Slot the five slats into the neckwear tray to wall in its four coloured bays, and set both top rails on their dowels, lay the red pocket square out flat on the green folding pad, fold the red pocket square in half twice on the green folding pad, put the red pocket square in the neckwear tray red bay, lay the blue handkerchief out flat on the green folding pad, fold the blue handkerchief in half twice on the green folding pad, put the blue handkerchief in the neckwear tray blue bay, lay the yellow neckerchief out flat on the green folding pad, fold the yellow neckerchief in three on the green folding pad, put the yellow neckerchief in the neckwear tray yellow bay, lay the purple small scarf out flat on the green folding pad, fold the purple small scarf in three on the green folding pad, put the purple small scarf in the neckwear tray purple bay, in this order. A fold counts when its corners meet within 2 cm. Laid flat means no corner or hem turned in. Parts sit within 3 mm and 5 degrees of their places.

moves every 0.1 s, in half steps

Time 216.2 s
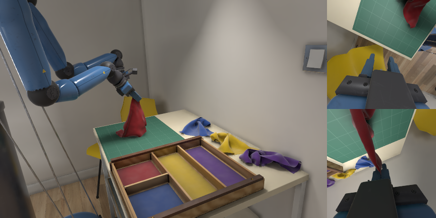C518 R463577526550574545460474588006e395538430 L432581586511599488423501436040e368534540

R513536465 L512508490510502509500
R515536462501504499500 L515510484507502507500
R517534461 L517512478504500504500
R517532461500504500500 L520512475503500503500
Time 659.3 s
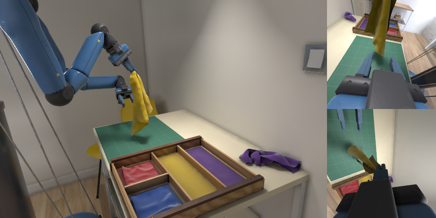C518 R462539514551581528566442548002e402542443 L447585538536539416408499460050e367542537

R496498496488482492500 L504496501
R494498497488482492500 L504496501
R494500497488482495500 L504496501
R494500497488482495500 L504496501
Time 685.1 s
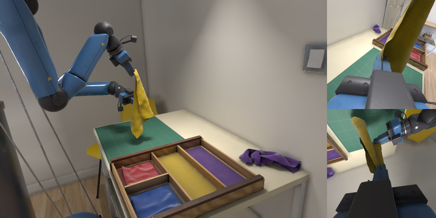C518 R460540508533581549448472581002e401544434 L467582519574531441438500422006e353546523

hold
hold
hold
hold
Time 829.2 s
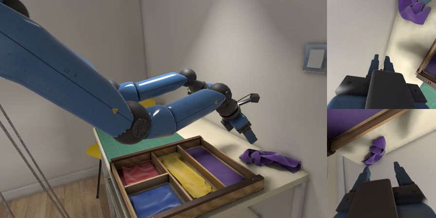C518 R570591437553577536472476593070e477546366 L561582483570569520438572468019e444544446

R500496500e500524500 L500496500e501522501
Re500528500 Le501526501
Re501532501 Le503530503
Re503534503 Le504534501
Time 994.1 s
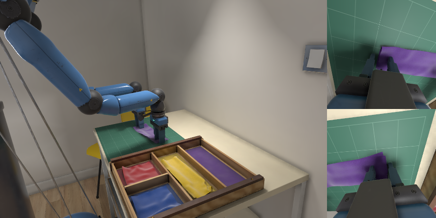C518 R486625502499600503549503413039e426555450 L456625552502600497549496413039e379560530

R500504500500500500495 L500506500500500500496
R499506501 L503506497
R496506504500500500490 L504506496500500500490
R496506507 L504506493
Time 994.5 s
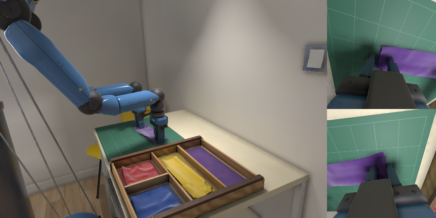C518 R486624502499600503549504413033e426555451 L456625552502600497549497413039e379560530

R497506503500500500494 L503504494499500501490
R497506503 L503506494
R497506503499500501494 L503506497500500500494
R496506504 L503506494
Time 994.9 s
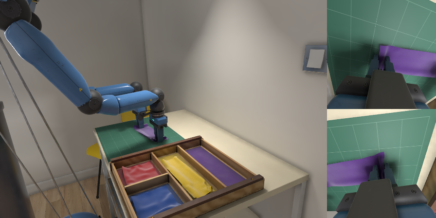C518 R485624504499600504550504413019e426554451 L457625550502600496549496413019e380560530

R496506504499500499494 L501506496501500501494
R496506504 L501506496
R497506503500500500495 L501506496500500500495
R496508504 L503506494
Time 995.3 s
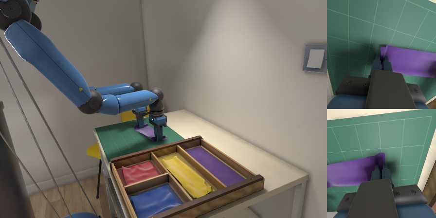C518 R485624505499600504550504413010e425554451 L458624549502600497549496413011e380560529

R496506504499500501495 L503506494499500501495
R495506506499500501495 L503506494499500501495
R496506504 L503506494500500500495
L501506496500500500495
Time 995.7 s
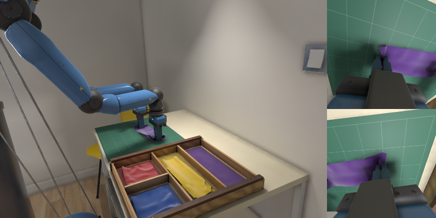C518 R484624506499600503550503413005e425554452 L458624549502600497549496413009e381560529

L500506497500500500495
R497506500
hold
hold
R497508500
L500504497
R497506500
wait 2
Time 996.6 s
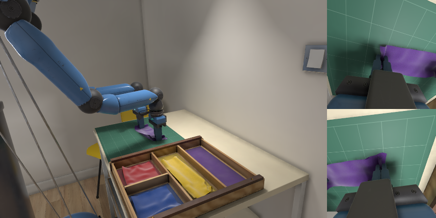C518 R484624506499600503550503413005e425554452 L458624548502600497549496413009e380560529

R497504500 L500502500
R497500500 L500498500
R499494499 L500492500
R499488499500500500490 L501488499
R499484499 L499484499
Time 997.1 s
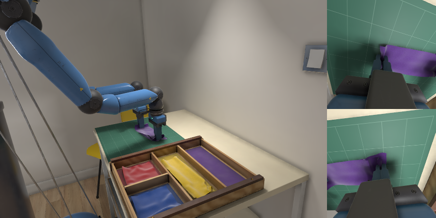C518 R484623506499600503550503413004e425555452 L458623549502600497549496413009e380560529

R499484499 L499482499
R500482500 L499482499
R500484500 L500484500
R500486500 L500486500
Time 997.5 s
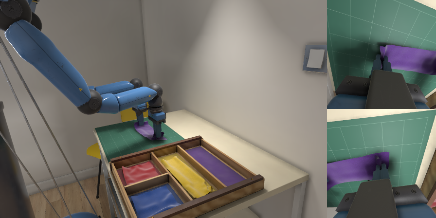C518 R484619506499600503550503413004e425555452 L458619548502600497549496413009e380560529

R500488500 L500488500
R500490500 L500490500
R500492500 L500492500
hold
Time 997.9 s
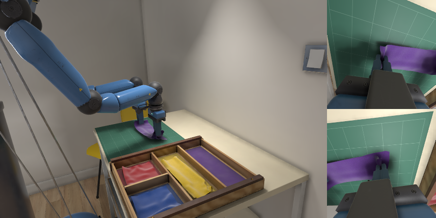C518 R484617506499600503550503413004e424555451 L458617548502600497549496413009e380560529

hold
hold
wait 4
R501504501
R503508503
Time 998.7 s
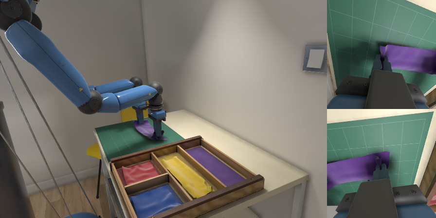C518 R484618506499600503550503413004e425555452 L458617548502600497549496413009e380560529

R504510501
R504512501
R506512503
R506510503
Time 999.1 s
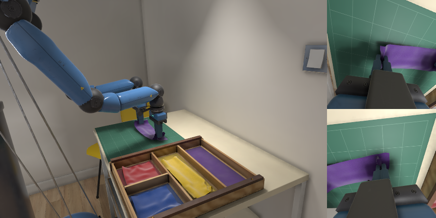C518 R485620507499600503550503413004e426554453 L458617548502600497549496413009e380560529

R503506500
R500504500500500500515
R501502499500500500512
R503500497
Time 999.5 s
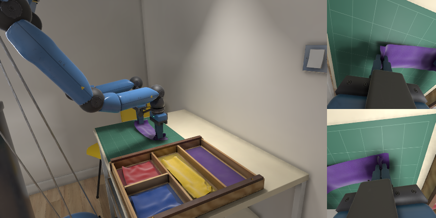C518 R486621506499600503550503413013e426553453 L458617548502600497549496413009e380560529

R503498494
R501498493500500500514
R502494489
R504490487
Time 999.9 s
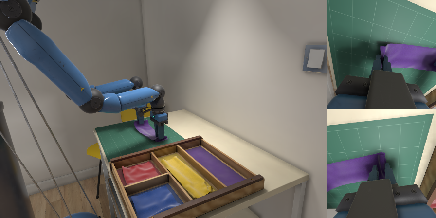C518 R486620504499600503550503413029e426554452 L458617548502600497549496413009e380560529

R502484491
R501480496500500500524
R500478497
R500478500
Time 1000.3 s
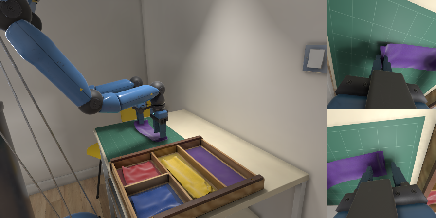C518 R487616503499600503550503413054e426554451 L458617548502600497549496413009e380560529

R499482501
R499488501
R499494501
hold
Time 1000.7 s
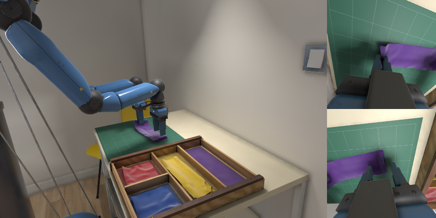C518 R487614504499600503550503413054e426554451 L458617548502600497549496413009e380560529

hold
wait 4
R500504500500500500504
R499508501
R497514503
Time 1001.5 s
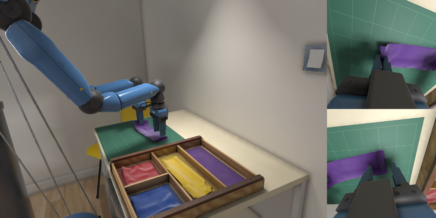C518 R487615504499600503550503413054e426554451 L458617548502600497549496413009e380560529

R497520503
R497522503499500499500
R496522504
R496522504
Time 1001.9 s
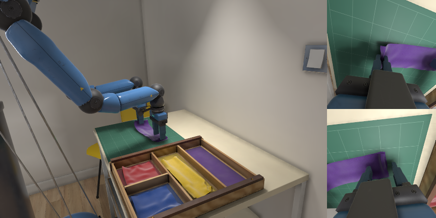C518 R486620505499600502550502413058e426554452 L458617548502600497549496413009e380560529

R497520503500498500500
R497514503
R499508501
R499504501499500499500
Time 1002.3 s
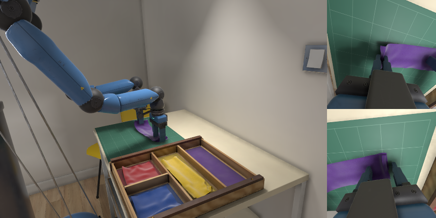C518 R485623505499600502550502414058e426554452 L458617548502600497549496413009e380560529

hold
hold
hold
R501500499
R501504499
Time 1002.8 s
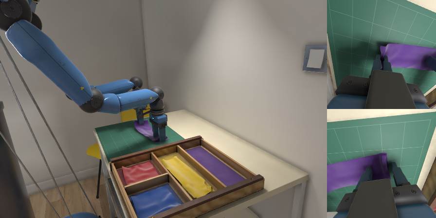C518 R485624506500600502550502414058e426554453 L458617548502600497549496413009e380560529

R500506500
R500506500
R500506500
R499508499
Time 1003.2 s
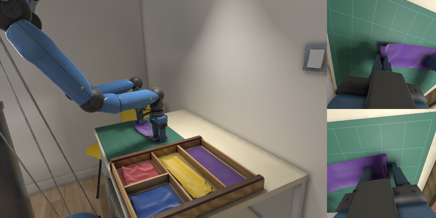C518 R485625506499600502550502414058e426553453 L458617548502600497549496413009e380560529

hold
hold
hold
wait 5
R500506500500500500500
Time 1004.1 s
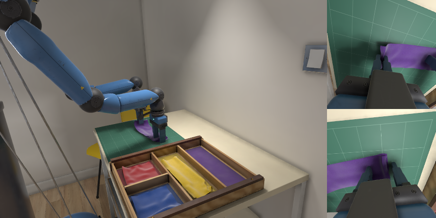C518 R485625506499600502550502414058e426553453 L458617548502600497549496413009e380560529

R500506500501500501500
hold
hold
R499508501
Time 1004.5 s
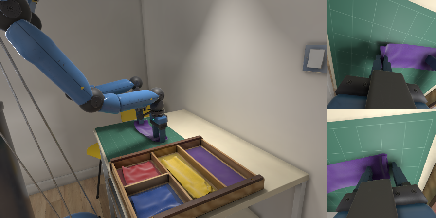C518 R485625506499600503550503414058e427553453 L458617548502600497549496413009e380560529

hold
hold
R500506500
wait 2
R499506501501500501495
R497506503
R496506504501500501490
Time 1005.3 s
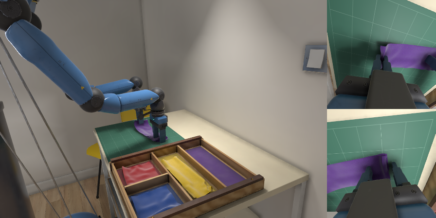C518 R485625506499600503550503414058e427553453 L458617548502600497549496413009e380560529

R495506506
R495506509501500501484
R493506510
R493506510504500501479
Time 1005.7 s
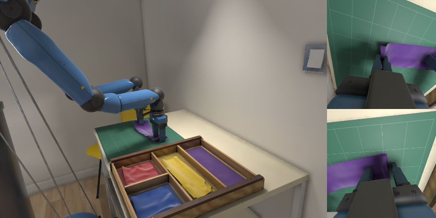C518 R485625506499600502550503413058e427553453 L458617548502600497549496413009e380560529

R493506507
R492506506501500501493
R492508509
R493506507501500501494
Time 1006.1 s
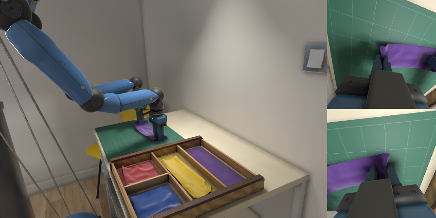C518 R485625508498600504550504413033e426553454 L458617548502600497549496413009e380560529

R493506507
R495506506501500501496
R493506507503500503500
R493508505503500503494
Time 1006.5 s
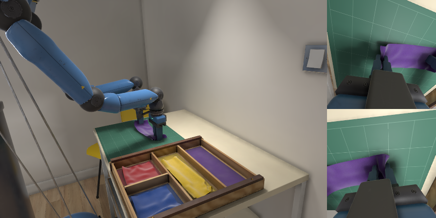C518 R484624509498600505550506414024e426553454 L458617548502600497549496413009e380560529

R493508505
R493506505501500501494
R493506507503500503500
R493508507501500501495
